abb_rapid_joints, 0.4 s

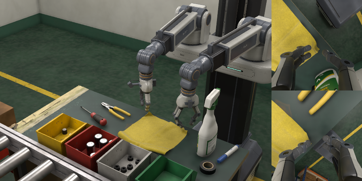R joints -2 84 39 0 -84 137, 507 -151 45, 0 0 -100, -70 -71 0, 31, tips 0 -25 145, 12 24 147, -12 24 146. L joints -12 84 66 0 -84 -33, 526 72 47, 0 0 -100, -71 70 0, 29, tips 0 24 145, 12 -22 146, -12 -23 146. Torso joints 571. Camera 1744 676 990, -70 -50 -50, -58 82 0
T_ROB_R: MoveAbsJ [-2.4,83.6,38.9,0.2,-83.6,137.0], vmax, fine, tool0;
T_ROB_R: g_MoveTo 31.5;
T_ROB_R: Set_thumb [0.0,-24.9,145.2];
T_ROB_R: Set_index [11.5,23.7,146.5];
T_ROB_R: Set_middle [-11.5,23.7,146.5];
T_ROB_L: MoveAbsJ [-11.7,84.3,66.4,-0.2,-84.0,-33.1], vmax, fine, tool0;
T_ROB_L: g_MoveTo 29.2;
T_ROB_L: Set_thumb [0.0,23.7,145.3];
T_ROB_L: Set_index [11.5,-22.5,146.4];
T_ROB_L: Set_middle [-11.5,-22.7,146.3];
Set_torso [570.7];

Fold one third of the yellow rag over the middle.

T_ROB_R: MoveAbsJ [-2.2,83.9,39.6,0.6,-83.7,133.3], vmax, fine, tool0;
T_ROB_R: g_MoveTo 31.2;
T_ROB_R: Set_thumb [0.0,-25.0,145.2];
T_ROB_R: Set_index [11.5,23.8,146.5];
T_ROB_R: Set_middle [-11.5,23.9,146.4];
T_ROB_L: MoveAbsJ [-11.7,84.4,67.0,-0.2,-84.2,-33.1], vmax, fine, tool0;
T_ROB_L: g_MoveTo 31.5;
T_ROB_L: Set_thumb [0.0,24.9,145.6];
T_ROB_L: Set_index [11.5,-23.5,146.7];
T_ROB_L: Set_middle [-11.5,-23.8,146.5];
